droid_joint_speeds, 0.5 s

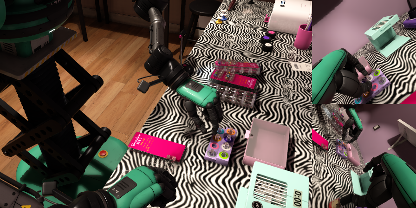R joints -59 116 28 83 26 45 36, 558 -320 114, 48 32 -82, 24 85 47, 40, tips 15 9 125, 15 84 126, 6 43 74, -10 40 66, -22 40 60. L joints 61 20 -77 92 -1 -58 73, 591 -66 78, 39 -14 -91, -89 20 -42, 6, tips 15 -32 125, 15 -62 126, 6 -44 74, -10 -40 66, -22 -39 59. Torso joints 230. Camera 658 -595 614, -28 70 -66, 93 37 0

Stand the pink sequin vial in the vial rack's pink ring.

[0.00, 0.00, 0.00, 0.00, 0.00, 0.00, 0.00, 0.59, 0.000, 0.000, 0.000, 0.000, 0.000, 0.000, 0.000, 0.000, 0.000, 0.000, 0.000, 0.000, 0.000, 0.000, 0.000, 0.08, -0.02, -0.25, 0.10, -0.18, 0.06, -0.35, 0.93, 0.000, 0.000, 0.000, 0.000, 0.000, 0.000, 0.000, 0.000, 0.000, 0.000, 0.000, 0.000, 0.000, 0.000, 0.000, 0.000]
